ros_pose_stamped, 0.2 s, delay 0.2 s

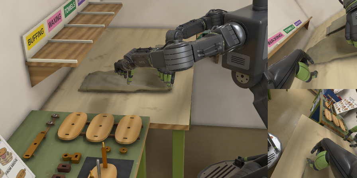R 320 216 49, 4 -11 -99, -35 93 -12, 11, tips 15 28 124, 15 66 125, 6 43 74, -10 40 66, -21 39 59. L 409 414 118, 24 -11 -96, -88 38 -27, 15, tips 15 -26 124, 15 -68 126, 6 -44 74, -10 -40 66, -21 -39 60. Base. Camera -748 1417 855, 66 -59 -46, -68 -73 -4
right_pose: {position: {x: 0.3203, y: 0.2159, z: 0.0488}, orientation: {x: -0.179, y: 0.982, z: -0.057, w: 0.011}}
right_gripper: {position: 0.0112}
right_thumb: {thumb_x: 0.0150, thumb_y: 0.0284, thumb_z: 0.1244}
right_index: {index_x: 0.0149, index_y: 0.0656, index_z: 0.1252}
right_middle: {middle_x: 0.0061, middle_y: 0.0434, middle_z: 0.0743}
right_ring: {ring_x: -0.0096, ring_y: 0.0398, ring_z: 0.0664}
right_little: {little_x: -0.0215, little_y: 0.0395, little_z: 0.0592}
left_pose: {position: {x: 0.4088, y: 0.4135, z: 0.1177}, orientation: {x: -0.544, y: 0.828, z: -0.112, w: 0.073}}
left_gripper: {position: 0.0149}
left_thumb: {thumb_x: 0.0151, thumb_y: -0.0259, thumb_z: 0.1243}
left_index: {index_x: 0.0153, index_y: -0.0676, index_z: 0.1258}
left_middle: {middle_x: 0.0062, middle_y: -0.0439, middle_z: 0.0743}
left_ring: {ring_x: -0.0098, ring_y: -0.0403, ring_z: 0.0661}
left_little: {little_x: -0.0214, little_y: -0.0390, little_z: 0.0596}
base: {forward: 0.0000, left: 0.0000, turn_left: 0.000}

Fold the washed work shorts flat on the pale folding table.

right_pose: {position: {x: 0.3313, y: 0.2082, z: 0.0847}, orientation: {x: -0.074, y: 0.997, z: -0.028, w: 0.004}}
right_gripper: {position: 0.0115}
right_thumb: {thumb_x: 0.0147, thumb_y: 0.0279, thumb_z: 0.1246}
right_index: {index_x: 0.0146, index_y: 0.0655, index_z: 0.1251}
right_middle: {middle_x: 0.0063, middle_y: 0.0437, middle_z: 0.0746}
right_ring: {ring_x: -0.0096, ring_y: 0.0398, ring_z: 0.0665}
right_little: {little_x: -0.0212, little_y: 0.0395, little_z: 0.0585}
left_pose: {position: {x: 0.4087, y: 0.4135, z: 0.1178}, orientation: {x: -0.544, y: 0.828, z: -0.112, w: 0.073}}
left_thumb: {thumb_x: 0.0150, thumb_y: -0.0260, thumb_z: 0.1243}
left_index: {index_x: 0.0152, index_y: -0.0676, index_z: 0.1258}
left_middle: {middle_x: 0.0061, middle_y: -0.0441, middle_z: 0.0744}
left_ring: {ring_x: -0.0098, ring_y: -0.0404, ring_z: 0.0660}
left_little: {little_x: -0.0203, little_y: -0.0390, little_z: 0.0597}
